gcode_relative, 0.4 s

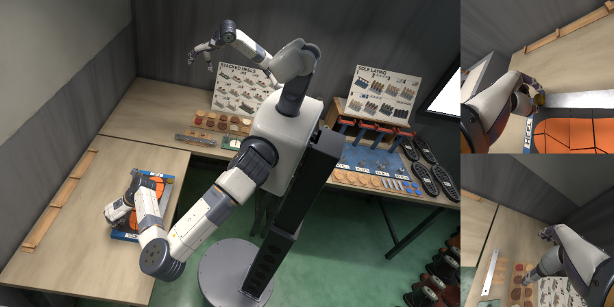R 538 -317 432, 0 0 -100, 100 0 0, 96, tips 15 -12 123, 21 106 124, 4 106 125, -13 107 122, -28 104 102. L 487 346 54, 0 0 -100, -68 -73 0, 4, tips 0 -33 124, 28 -59 125, 6 -44 69, -10 -41 62, -21 -40 56. Camera -39 786 1066, 22 -70 -68, -89 -43 16

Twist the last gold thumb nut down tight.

T2 G91 G1 X0.0 Y0.0 Z0.0 A0.0 B0.0 C0.0 S11.8
T2 M100 (thumb) -4.8 18.1 2.1
T2 M100 (index) 4.5 -17.5 3.8
